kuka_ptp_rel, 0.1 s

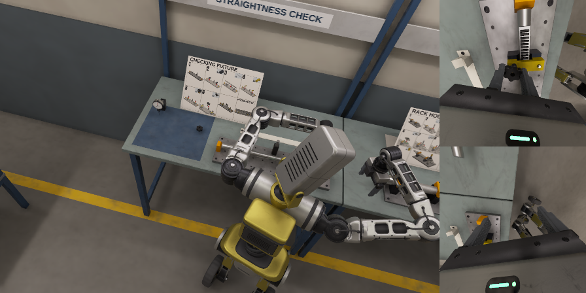R joints 129 64 -108 113 -68 100 -79, 370 -282 200, 0 0 -100, -80 -60 0, 100. L joints 98 9 -91 82 -82 91 163, 444 -21 109, 0 0 -100, -100 1 0, 32. Torso joints 371. Base. Camera -634 -30 1348, 56 26 -79, 52 -85 8

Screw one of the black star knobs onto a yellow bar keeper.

L: PTP_REL {A1 -0.06, A2 0.00, A3 0.07, A4 -0.06, A5 0.01, A6 0.05, A7 -1.05}
L: GRIP(22.4)
